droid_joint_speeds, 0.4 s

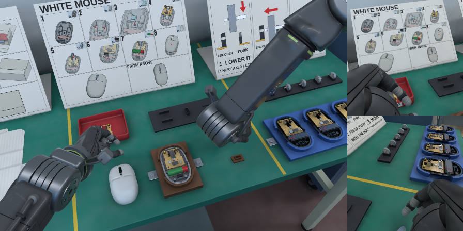R joints 123 0 -135 111 -85 77 38, 471 -85 47, 59 0 -81, -27 -94 -19, 21, tips 13 16 104, 13 62 105, 5 37 62, -8 34 55, -18 33 50. L joints 94 77 -101 123 74 -28 59, 498 194 112, 7 -59 -80, -99 9 -15, 5, tips 13 -27 104, 13 -53 106, 5 -36 63, -8 -33 55, -18 -32 50. Torso joints 606. Camera 123 236 596, 60 -30 -74, -47 -88 -3

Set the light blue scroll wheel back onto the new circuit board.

[-0.09, -0.19, -0.05, -0.38, 0.44, 0.15, 0.29, 0.74, 0.000, 0.000, 0.000, 0.000, 0.000, 0.000, 0.000, 0.000, 0.000, 0.000, 0.000, 0.000, 0.000, 0.000, 0.000, 0.00, 0.00, 0.00, 0.00, -0.01, 0.00, 0.00, 0.92, 0.000, 0.000, 0.000, 0.000, 0.000, 0.000, 0.000, 0.000, 0.000, 0.000, 0.000, 0.000, 0.000, 0.000, 0.000, 0.002]
